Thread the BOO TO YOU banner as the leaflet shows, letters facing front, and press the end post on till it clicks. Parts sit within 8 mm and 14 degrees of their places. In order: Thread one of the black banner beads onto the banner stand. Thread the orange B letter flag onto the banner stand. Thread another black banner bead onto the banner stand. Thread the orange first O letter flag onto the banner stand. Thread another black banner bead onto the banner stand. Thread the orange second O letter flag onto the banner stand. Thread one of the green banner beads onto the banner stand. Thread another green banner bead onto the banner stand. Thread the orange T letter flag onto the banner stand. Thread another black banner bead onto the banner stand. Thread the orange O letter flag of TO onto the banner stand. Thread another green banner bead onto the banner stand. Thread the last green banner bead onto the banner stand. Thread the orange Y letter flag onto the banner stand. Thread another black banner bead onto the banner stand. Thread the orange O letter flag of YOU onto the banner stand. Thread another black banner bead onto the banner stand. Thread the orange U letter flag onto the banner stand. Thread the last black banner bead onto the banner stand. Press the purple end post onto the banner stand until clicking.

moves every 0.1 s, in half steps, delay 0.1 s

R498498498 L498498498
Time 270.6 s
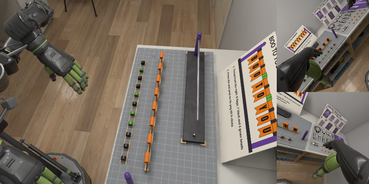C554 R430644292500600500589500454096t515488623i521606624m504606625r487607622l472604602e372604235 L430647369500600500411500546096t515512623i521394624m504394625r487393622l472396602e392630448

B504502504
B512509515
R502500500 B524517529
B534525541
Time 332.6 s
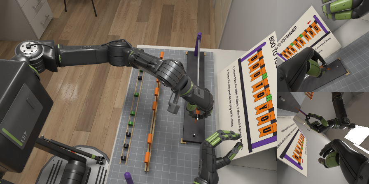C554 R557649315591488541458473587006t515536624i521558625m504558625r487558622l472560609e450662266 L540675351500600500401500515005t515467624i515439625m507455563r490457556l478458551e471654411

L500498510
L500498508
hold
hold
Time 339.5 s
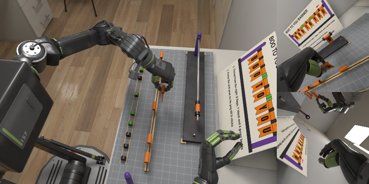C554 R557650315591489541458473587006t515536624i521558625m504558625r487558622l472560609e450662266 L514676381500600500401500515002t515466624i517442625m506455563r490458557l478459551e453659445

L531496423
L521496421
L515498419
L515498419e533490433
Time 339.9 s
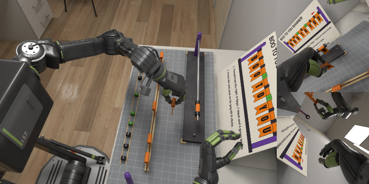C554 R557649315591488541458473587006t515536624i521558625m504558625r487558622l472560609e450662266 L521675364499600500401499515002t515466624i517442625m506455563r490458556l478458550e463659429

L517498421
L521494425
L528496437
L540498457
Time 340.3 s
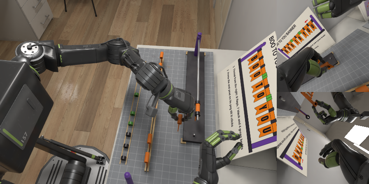C554 R557649315591489541458473587006t515536624i521558625m504558625r487558622l472560609e450662266 L526675347500600500401500515002t515466624i517442625m506455563r490458556l478458550e470657414

L545496476
L544496488
L536496499t503489497r500499500
L526496507
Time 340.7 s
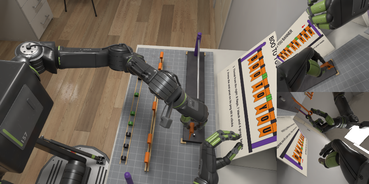C554 R557649315591488541458473587006t515536624i521558625m504558625r487558622l472560609e450662266 L536675340499600500401499515002t515466624i517442625m506455563r490458556l478458550e472654404

L514498509
L504498508
L500498506
hold
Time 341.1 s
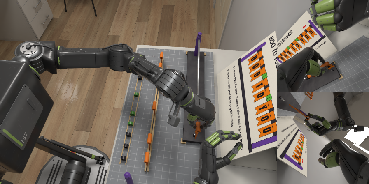C554 R557649315591488541458473587006t515536624i521558625m504558625r487558622l472560609e450662266 L540675341500600500401500515002t517466624i517442625m506455563r490457556l478458550e472653403

hold
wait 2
L496498502
Lt500489497
L498498502
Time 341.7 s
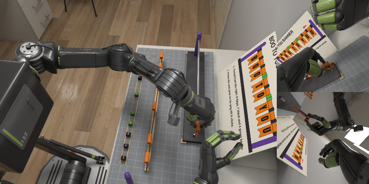C554 R557649315591488541458473587006t515536625i521558625m504558625r487558622l472560609e450662266 L540675342500600500401500515002t517466624i517442625m506455563r490457556l478458550e472653404

hold
hold
hold
L496496502
L496496506
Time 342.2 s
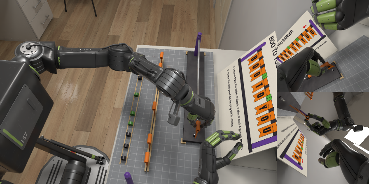C554 R557649315591488541458473587006t515536624i521558625m504558625r487558622l472560609e450662266 L540675342500600500401500515002t516466624i517442625m506455563r490457556l478458550e472653404

L496498508
L498498506
L498498506
L498496506
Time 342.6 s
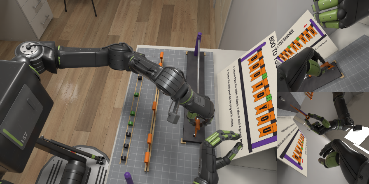C554 R557649315591488541458473587006t515536624i521558625m504558625r487558622l472560609e450662266 L540675343500600500401500515002t516466624i517442625m506455563r490457556l478458550e472654405

L500496508
L500496510
L499498514
L499498518
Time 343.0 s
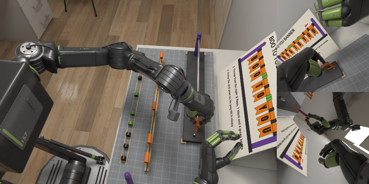C554 R557649315591488541458473587006t515536624i521558625m504558625r487558622l472560609e450662266 L540675345500600500401500515002t516466624i517442625m506455563r490457556l478458550e472654406

L501498524
L501498528
L501498528
L501496526
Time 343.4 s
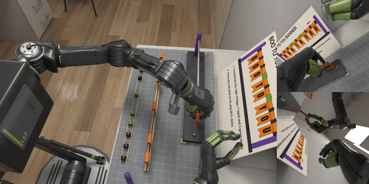C554 R557649315591488541458473587006t515536624i521558625m504558625r487558622l472560609e450662266 L541675351500600500401500515002t516466624i517442625m506455563r490457556l478458550e471654410

L501496522
L501498516
L500498510
L500498506t502489496i501510497
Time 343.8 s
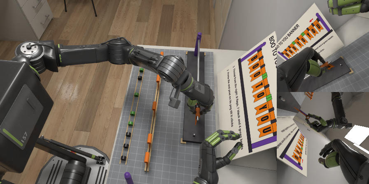C554 R557649315591488541458473587006t515536624i521558625m504558625r487558622l472560609e450662266 L541675355500600500401500515002t516466624i517442625m506455563r490457556l478458550e470655413

L500498506
hold
L498498502
hold
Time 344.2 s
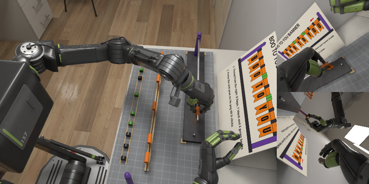C554 R557649315591488541458473587006t515536624i521558625m504558625r487558622l472560609e450662266 L542675356500600500401500515002t516466624i516442625m506455562r490457556l478458550e470655414

hold
hold
Lt501491498i501508498
Lt500497499i500503499
Lt500501500i500499500
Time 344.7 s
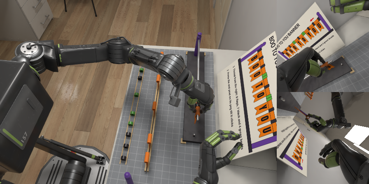C554 R557649315591488541458473587006t515536624i521558625m504558625r487558622l472560609e450662266 L542675356500600500401500515002t516466624i516442626m506455562r490457556l478458550e470655414

Lt500503500i500497500
Lt501505500i500495500
Lt500510500i499490500m500501505r500502503l500502503
Lt499507500m500501504r500501503l500501503
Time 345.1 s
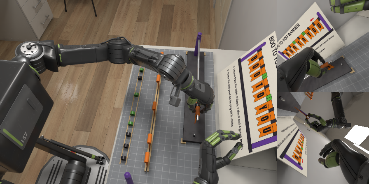C554 R557649315591488541458473587006t515536624i521558625m504558625r487558622l472560609e450662266 L542675356500600500401500515007t516469624i516439626m506455562r490457556l478458550e470655414

Lt499503500m500501507r500502506l501502506
Lt499500500m500500504r500500504l501501503
Lr500500504l500500502
Lm500500502r500500502l500500502
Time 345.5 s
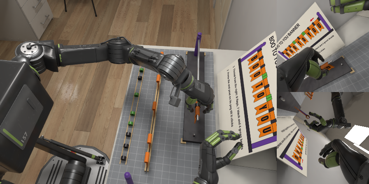C554 R557649315591488541458473587006t515536624i521558625m504558625r487558622l472560609e450662266 L542675356500600500401500515017t516476624i515430626m506457569r490459562l479461556e470655414

L498492500m500500502r500500502
L498484500m500500502r500500502
L498474500m500500502l500500502e504480498
L496468500m500500502r500501501
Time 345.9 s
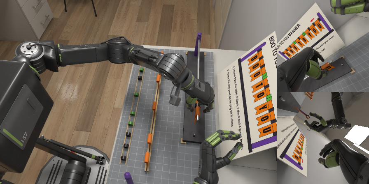C554 R557649315591488541458473587006t515536624i521558625m504558625r487558622l472560609e450662266 L542674356500600500401500515017t515476624i515430626m506457572r490459565l479461558e470654414

L490462508m500500502
L481462515
L469476535
L454492550
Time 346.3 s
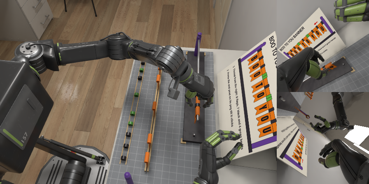C554 R557649315591488541458473587006t515536624i521558625m504558625r487558622l472560609e450662266 L540666358500600500401500515017t515476624i515430626m506457574r490460566l478461559e470650416

L446504560
L442504564
L439506566
L439506566
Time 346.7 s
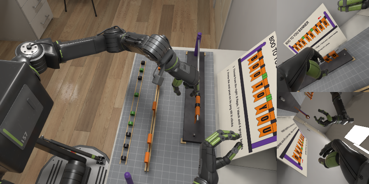C554 R557649315591488541458473587006t515536624i521558625m504558625r487558622l472560609e450662266 L529666371501600500401501515017t515476624i515430626m506457574r490460566l478461559e464653430

L439506566
L439508566
L437508568e435496572
L433508568
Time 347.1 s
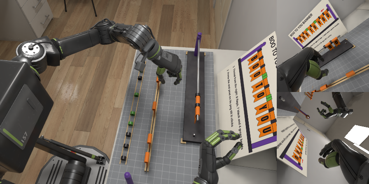C554 R557649315591489541458473587006t515536624i521558625m504558625r487558622l472560609e450662266 L516668386501600500401501515017t515476624i515430626m506457574r490460566l478461559e453656446

L435508568
L439508566
L439506568
L439510568
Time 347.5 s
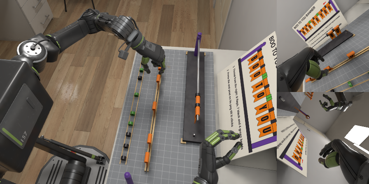C554 R557649315591489541458473587006t515536625i521558625m504558625r487558622l472560609e450662266 L503671402501600500401501515017t515476624i515430626m506457574r490460566l478461559e435652462

L442522564
L448538556
L460556541
L475568523
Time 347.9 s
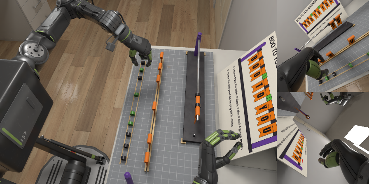C554 R557649315591488541458474587006t515536624i521558625m504558625r487558622l472560609e450662266 L491677416500600500401500515017t515476624i515430626m506457574r490460566l478461559e411638473

L490570510
L496566502
L498558498
L498546498
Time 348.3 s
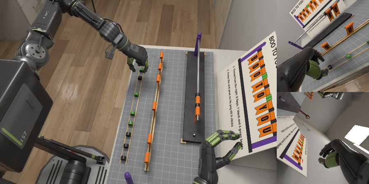C554 R557650315591489541458473587006t515536624i521558625m504558625r487558622l472560609e450662267 L488692419500600500401500515017t515476624i515430626m506457574r490460566l478461559e406633473

L498534500
L498524500
L498514500
L498506498
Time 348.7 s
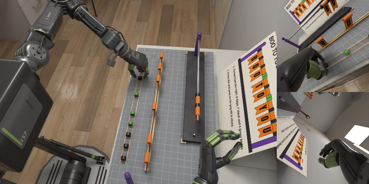C554 R557649315591489541458473587006t515536624i521558625m504558625r487558622l472560609e450662266 L488701420500600500401500515017t515476624i515430626m506457574r490460566l478461559e407635473

L500502498
hold
hold
hold
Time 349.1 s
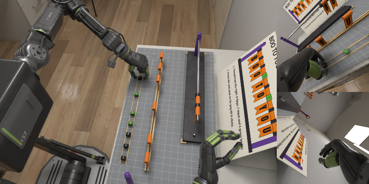C554 R557649315591489541458473587006t515536624i521558625m504558625r487558622l472560609e450662266 L488702420500600500401500515017t515476624i515430626m506457574r490460566l478461559e408635473

hold
hold
L498496498
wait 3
Lt500495500i500506500
hold
Li500507499
Lt500496500i500507500
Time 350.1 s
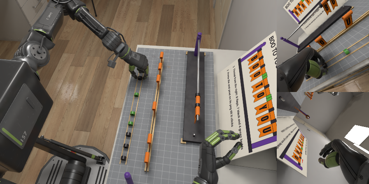C554 R557649315591489541458473587006t515536624i521558625m504558625r487558622l472560609e450662266 L488702420500600500401500515011t515472624i516435626m506457574r490460566l478461559e408635473

hold
Lt500496500i501505500
Lt500497499i501504498
Lt500493498i501508497m500500498r500500498l501500498
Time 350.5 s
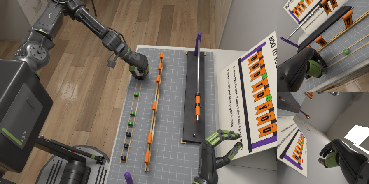C554 R557649315591489541458473587006t515536624i521558625m504558625r487558622l472560609e450662266 L488702419500600500401500515007t515470625i516439626m506457574r490460566l478461559e408635473

Lt501488496i502512495m500500497r500500497
Li502511497m500500497r500500497l501500497
Lm500500497r500500497
L498494498m500500497r500500497l500500498
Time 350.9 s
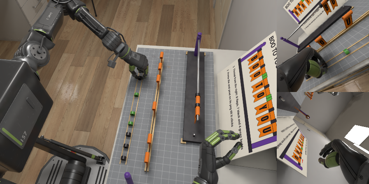C554 R557649315591489541458473587006t515536624i521558625m504558625r487558622l472560609e450662266 L488702419500600500401500515005t515469624i516440626m506457571r490460563l479461557e408635473

L498492498i501512496m500500497r500500497l500500498
L498484498
L498476498m500500497r500499497l500499498
L496466498
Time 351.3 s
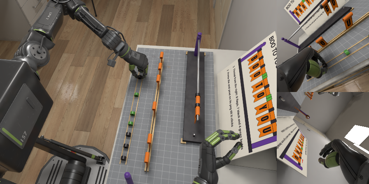C554 R557649315591489541458473587006t515536625i521558625m504558625r487558622l472560609e450662266 L488700419500600500401500515005t515469624i516440626m507457568r490460559l479461554e408635473

L496456498m500500497r500499498l500499498
L498446498
L498438496m500499498r499499498l500499498
L505432486
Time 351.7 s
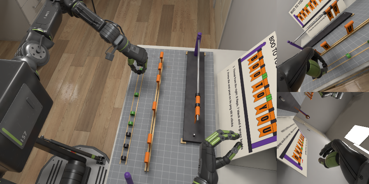C554 R557649315591488541458473587006t515536624i521558625m504558625r487558622l472560609e450662266 L488690419500600500401500515005t515469624i516440626m507456565r490459557l479459552e406633473

L515432469
L524446449
L533468431e601582470
L537484419
